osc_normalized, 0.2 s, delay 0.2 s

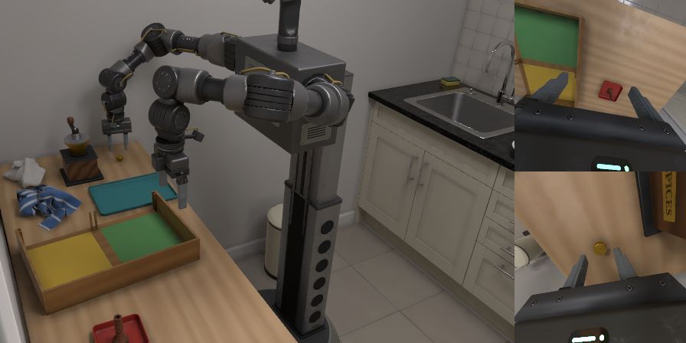R 432 -582 61, 0 0 -100, 98 -20 0, 48. L 539 233 326, 0 0 -100, 0 100 0, 110. Base. Camera 957 1265 1010, -48 -73 -49, -85 52 5

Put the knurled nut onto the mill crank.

[0.006, 0.001, -0.103, 0.000, 0.000, 0.000, 0.14, 0.000, 0.000, 0.000, 0.000, 0.000, 0.000, -1.00, 0.000, 0.000, 0.000]
